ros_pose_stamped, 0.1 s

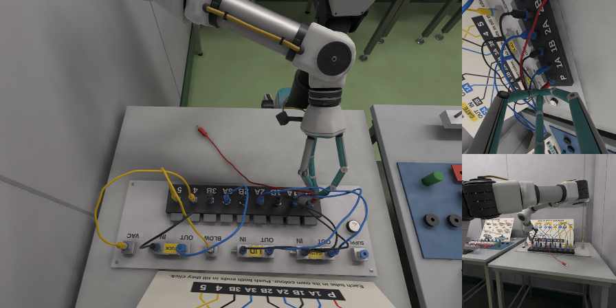R 606 -189 106, 66 3 -75, -44 82 -35, 0, tips 0 -4 200, 3 4 200, -5 5 201. Base. Camera 762 -381 654, -43 0 -90, 3 100 -1
pose: {position: {x: 0.6057, y: -0.1891, z: 0.1062}, orientation: {x: -0.282, y: 0.892, z: -0.089, w: 0.340}}
gripper: {position: 0.0000}
thumb: {thumb_x: 0.0000, thumb_y: -0.0042, thumb_z: 0.1999}
index: {index_x: 0.0028, index_y: 0.0038, index_z: 0.1996}
middle: {middle_x: -0.0048, middle_y: 0.0047, middle_z: 0.2011}
base: {forward: 0.0000, left: 0.0000, turn_left: 0.000}

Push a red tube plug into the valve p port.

pose: {position: {x: 0.6056, y: -0.1893, z: 0.1029}, orientation: {x: -0.283, y: 0.892, z: -0.089, w: 0.340}}
gripper: {position: 0.0061}
thumb: {thumb_x: 0.0000, thumb_y: 0.0070, thumb_z: 0.1957}
index: {index_x: -0.0081, index_y: -0.0046, index_z: 0.1945}
middle: {middle_x: 0.0097, middle_y: -0.0056, middle_z: 0.1945}
base: {forward: -0.0001, left: 0.0001, turn_left: 0.000}
